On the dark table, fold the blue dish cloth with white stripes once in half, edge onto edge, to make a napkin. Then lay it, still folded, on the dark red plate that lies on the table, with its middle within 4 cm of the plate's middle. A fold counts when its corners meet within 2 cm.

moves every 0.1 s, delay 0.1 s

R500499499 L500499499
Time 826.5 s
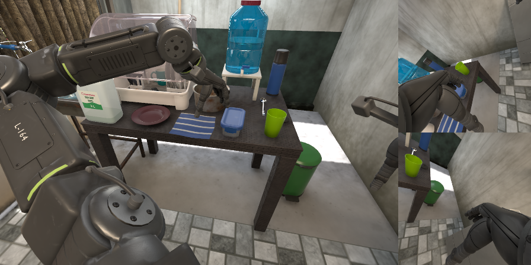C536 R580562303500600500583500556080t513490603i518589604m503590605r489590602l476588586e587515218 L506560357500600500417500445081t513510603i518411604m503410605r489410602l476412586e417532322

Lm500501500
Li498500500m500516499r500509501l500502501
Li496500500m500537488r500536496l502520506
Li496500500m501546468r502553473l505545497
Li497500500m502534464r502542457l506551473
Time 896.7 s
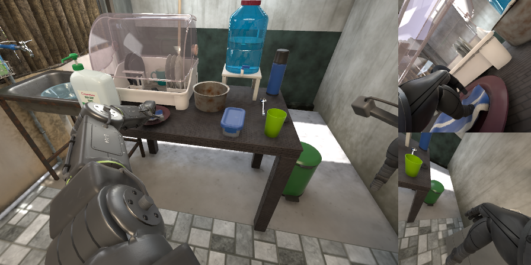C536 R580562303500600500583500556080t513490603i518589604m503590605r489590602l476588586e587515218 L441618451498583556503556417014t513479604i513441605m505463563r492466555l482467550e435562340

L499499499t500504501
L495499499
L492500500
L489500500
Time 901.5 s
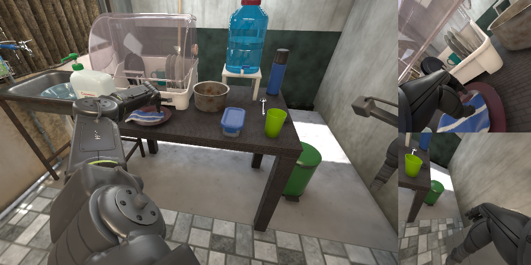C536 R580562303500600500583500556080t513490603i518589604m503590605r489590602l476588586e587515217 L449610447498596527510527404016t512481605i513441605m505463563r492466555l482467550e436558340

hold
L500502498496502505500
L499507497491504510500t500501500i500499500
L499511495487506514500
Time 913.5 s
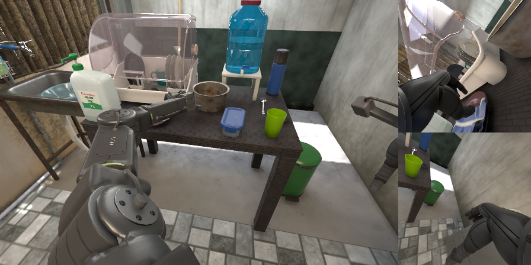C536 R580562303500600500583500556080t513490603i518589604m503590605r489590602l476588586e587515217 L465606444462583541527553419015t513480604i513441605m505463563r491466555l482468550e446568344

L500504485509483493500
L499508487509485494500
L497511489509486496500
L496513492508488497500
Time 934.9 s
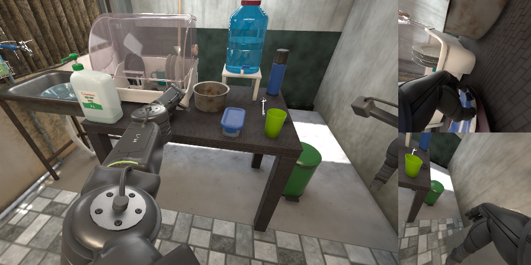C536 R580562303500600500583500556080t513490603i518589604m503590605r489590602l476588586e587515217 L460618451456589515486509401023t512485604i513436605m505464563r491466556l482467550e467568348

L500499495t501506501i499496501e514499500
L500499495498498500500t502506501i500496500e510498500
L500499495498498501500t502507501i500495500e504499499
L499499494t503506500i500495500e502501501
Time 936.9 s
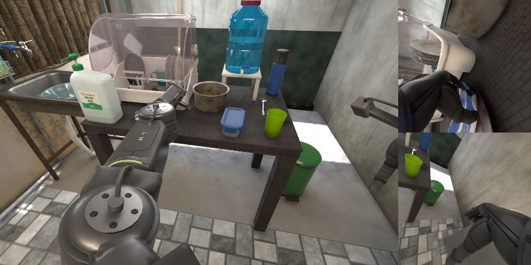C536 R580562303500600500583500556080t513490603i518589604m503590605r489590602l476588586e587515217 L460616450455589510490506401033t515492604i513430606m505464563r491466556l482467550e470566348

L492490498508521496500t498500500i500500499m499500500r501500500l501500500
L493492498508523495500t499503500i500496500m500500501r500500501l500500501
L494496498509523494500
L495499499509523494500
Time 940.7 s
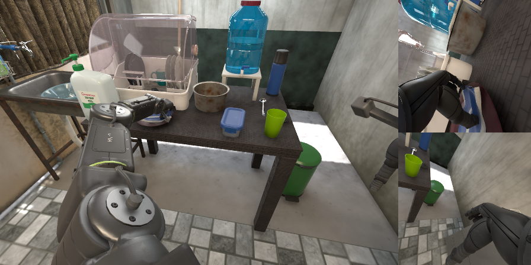C536 R580562303500600500583500556080t513490603i518589604m503590605r489590602l476588586e587515218 L456619450478587545445527421039t511497604i513427605m505463562r491466555l482467550e441564343

L500499495502514499500t502487500i501512500m500500497
L502498495501514499500t502502500i500497500m500500501r500500501l500500501
Lt502507500m500500502
Lt502510500l500500501
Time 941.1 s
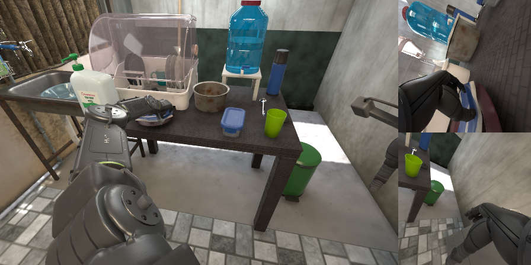C536 R580562303500600500583500556080t513490603i518589604m503590605r489590602l476588586e587515218 L456619448486586549434529431024t512487604i513436606m505464561r492466554l482467549e439564341

Lt502507500i500497500
Lt501506500
Lt501504500
hold
L500500499499500501500t502503500
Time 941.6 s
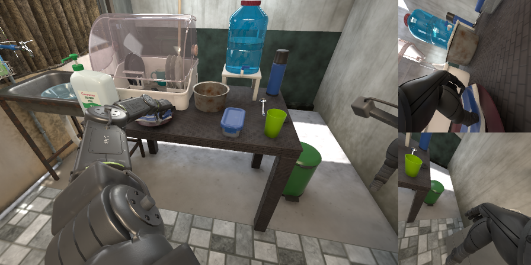C536 R580562303500600500583500556080t513490603i518589604m503590605r489590602l476588586e587515218 L457619448489586550431530434037t512495604i513428606m505463562r492466556l482467550e439565341

L500501500497500503500
L500501500496500504500t501497500i500503500r500500499
L500502500495499505500t501492500i500507500m500500498r500500498l500500499
L500501500496498504500t501493500i500506500
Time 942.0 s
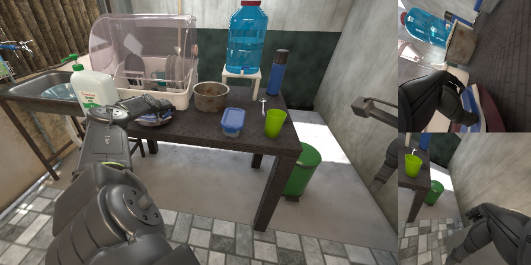C536 R580562303500600500583500556080t513490603i518589604m503590605r489590602l476588586e587515218 L457619448488587549430527434037t512495604i513428606m505463562r492466556l482467550e440565342

L500500500497495503500t500497500i500501500m500500499r500500499
L500499501499493502500t500505500i500494500m500500501r500500501l501500501
L500499501500492501500t500502500i500498500m500500502
L500500502500492501500t500506500i500494500l500500501
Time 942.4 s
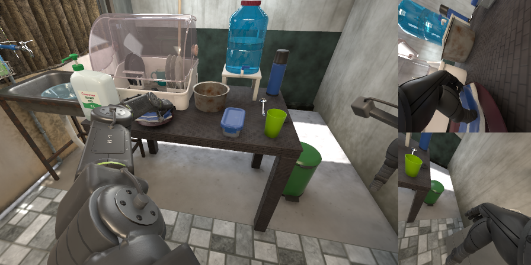C536 R580562303500600500583500556080t513490603i518589604m503590605r489590602l476588586e587515218 L457620448482588544432521430030t512490604i512431605m505463561r492466554l482467549e442565343

L500499501500492500500t501502500i501498500
L500499501499492500500t501506500i501493500
L500499501499492500500t501506500i501494499
L499499501t501506500i500494499
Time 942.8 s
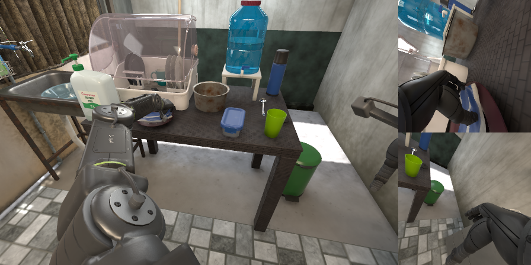C536 R580562303500600500583500556080t513490603i518589604m503590605r489590602l476588586e587515218 L457620449478588542438520424037t512494604i513426606m505463563r492466555l482467550e443565343

hold
Li500499500
Lt502502500i500503501
Lt502500500i500505501
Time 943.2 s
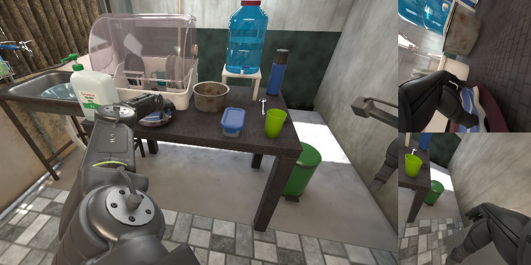C536 R580562303500600500583500556080t513490603i518589604m503590605r489590602l476588586e587515218 L456619450475588540442519421044t512499604i513421605m505463563r492466555l482467550e444565343

Lt501494501i500509501m500500499r500500499l501500499
Lt501489500i500512500m500500497r500500497l501500498
Lt501487500i500511500
Lt501495500i500503500m500500497l501500498
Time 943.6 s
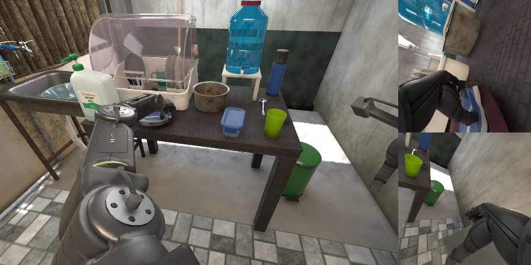C536 R580562303500600500583500556080t513490603i518589604m503590605r489590602l476588586e587515218 L456620450475588540442519421031t512492605i513432606m505463561r492466553l482467549e444565344

Lt500497499i500503499m500500497r500500498l500500498
Lt500497499i500503499
Lt500498500
Lt500503501i500496501m500500501r500500501l500500501
Lt500510501i500490501m500500504r500499503l500500502
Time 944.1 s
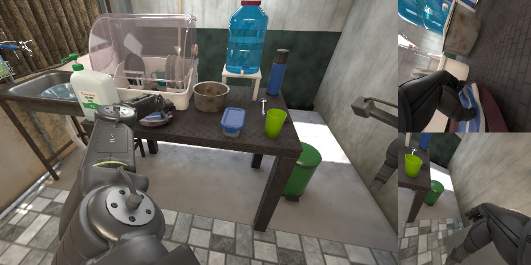C536 R580562303500600500583500556080t513490603i518589604m503590605r489590602l476588586e587515217 L456620450475588540442519421023t513486604i512437605m505463557r492466551l482467547e444565343

Lt500511500i500487500m500500505r500500503l500500503
Lt500509499i500490499r500500503l500500501
L501499498500499500500t500506499l500500501
L500498498t501505499i500499500
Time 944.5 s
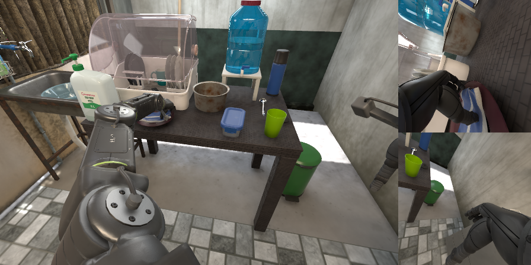C536 R580562303500600500583500556080t513490603i518589604m503590605r489590602l476588586e587515218 L456620450475588540442519421039t512495605i512425605m505463562r492466555l482467549e444565343

L500493498
L500488498500498500500t501501500i500502500
L501483498500493497500t501499500
L502480497499488495500t500496501i500502501
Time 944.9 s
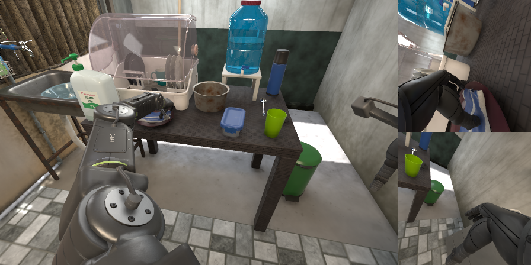C536 R580562303500600500583500556080t513490603i518589604m503590605r489590602l476588586e587515217 L456618450475588539443519420044t513500604i512424605m505463562r492466555l482467550e443564343

L502479497499485493500i500501500
L503479497498484493500i500502500
L502479498498483493500t500490500i501510500m500500499r500500499
L502479498498483493500t500498500i500502500m499500500r500499500
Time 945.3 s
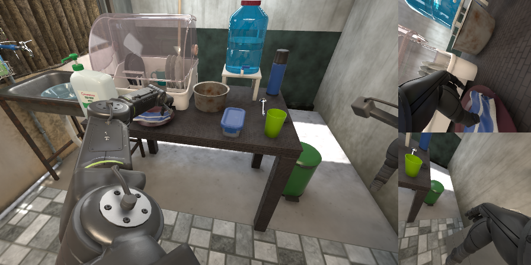C536 R580562303500600500583500556080t513490603i518589604m503590605r489590602l476588586e587515217 L457613449475590535454521414039t513496605i512426605m505463562r492466555l482467550e441561343

L502478498499482493500t500495500i500507500m500500499r500500499
L501481497499484494500t500502500i500497500m500500501r500500501
L501486497
L500493498
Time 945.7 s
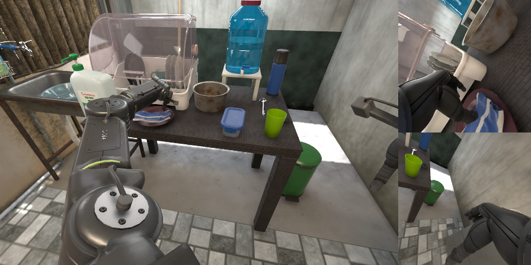C536 R580562303500600500583500556080t513490603i518589604m503590605r489590602l476588586e587515217 L458607449476593528473522406031t513491605i513433605m505463562r492466555l482467550e442560343

Li500498500
hold
hold
L484496492500498496500i500501500
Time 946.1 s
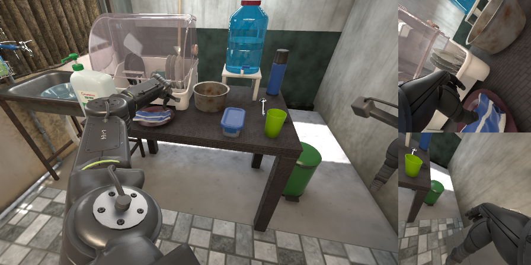C536 R580562303500600500583500556080t513490603i518589604m503590605r489590602l476588586e587515217 L458605449477594526480522405035t513493605i513428606m505463563r492466556l482467550e442560343

L467493485500495493500t500492500i500508500m500500499r500500499
L452490479500493490500t500499500i500501500
L447490477500493489500t500496500i500504500
L446490477500493489500t500486498i501514498m500500498r500500498l501500499
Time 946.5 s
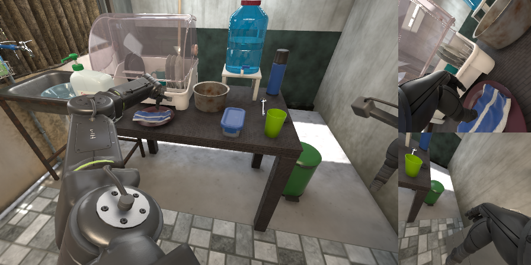C536 R580562303500600500583500556080t513490603i518589604m503590605r489590602l476588586e587515217 L448603445482595525486523404029t513490605i513432606m505463562r492466555l482467550e435557340

L446490477500493489500t500501500i500501500m500500501r500500501l501500500
L447490477500492489500t500501500i500498500m500500501r500500501
L449490478500492490500l500500501
L463493483500494493500
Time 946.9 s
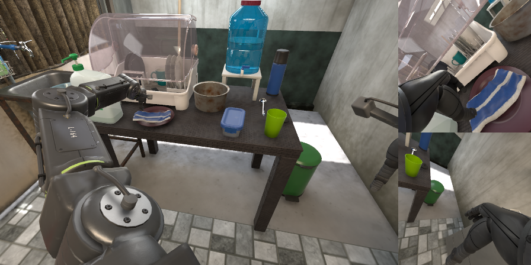C536 R580562303500600500583500556080t513490603i518589604m503590605r489590602l476588586e587515217 L433601439491596525496524403024t513486605i513436605m505463562r492466555l483467549e424549332

L479495490500497496500
hold
hold
hold
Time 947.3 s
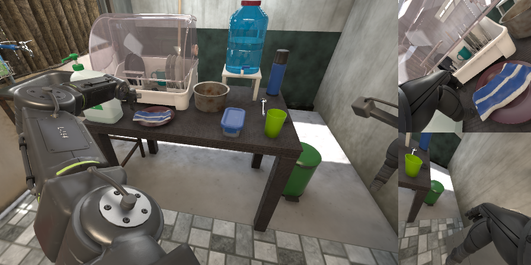C536 R581562303500600500583500556080t513490603i518589604m503590605r489590602l476588586e587515218 L424599435496597524502525403025t513486605i513435605m505463562r492466556l482467550e420547328

hold
hold
hold
hold
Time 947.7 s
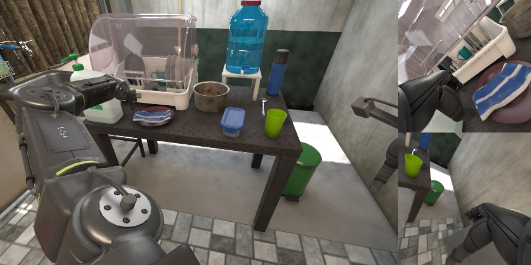C536 R580562303500600500583500556080t513490603i518589604m503590605r489590602l476588586e587515218 L424599435496597524502524403025t513486605i513435605m505463562r492466556l482467550e420547328

hold
hold
hold
